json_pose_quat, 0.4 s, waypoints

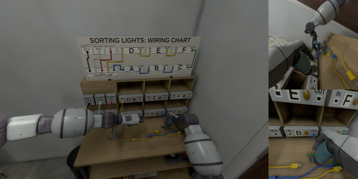R 738 -263 43, 11 40 -91, 96 -28 -1, 15, tips 22 33 153, 23 82 155, 9 55 92. L 683 -33 128, 54 -38 -75, 2 90 -44, 11, tips 22 -36 153, 24 -80 155, 9 -55 93. Base. Head 0 29. Camera 157 0 695, 88 0 -48, 0 -100 0
{"right": {"position": [0.738, -0.263, 0.043], "rotation": [0.131, -0.784, -0.584, -0.166], "gripper": 0.015, "thumb": [0.022, 0.033, 0.153], "index": [0.023, 0.082, 0.155], "middle": [0.009, 0.055, 0.092]}, "left": {"position": [0.683, -0.033, 0.128], "rotation": [0.279, -0.053, 0.934, -0.218], "gripper": 0.011, "thumb": [0.022, -0.036, 0.153], "index": [0.024, -0.080, 0.155], "middle": [0.009, -0.055, 0.093]}, "base": [0.000, 0.000, 0.000], "head": [-0.001, 0.501]}

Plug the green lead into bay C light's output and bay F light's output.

{"right": {"position": [0.739, -0.260, 0.035], "rotation": [0.090, -0.794, -0.591, -0.111], "index": [0.023, 0.083, 0.155], "middle": [0.009, 0.054, 0.093]}, "left": {"rotation": [0.275, -0.058, 0.935, -0.219], "index": [0.023, -0.079, 0.155]}}
